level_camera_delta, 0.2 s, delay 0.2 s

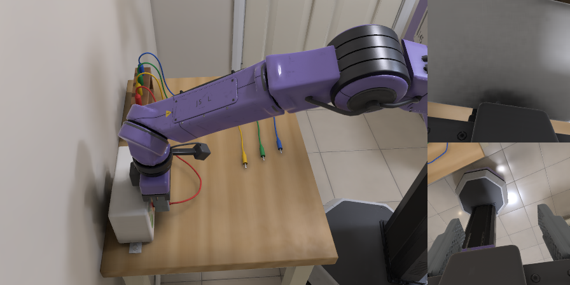R 259 322 936, 0 100 0, 17 0 99, 94. L -107 650 427, 1 100 0, -6 1 100, 11. Base. Camera 693, 0 74 67, 100 0 0

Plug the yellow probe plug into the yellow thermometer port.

R499500500 L499501500500500500517 B500500500
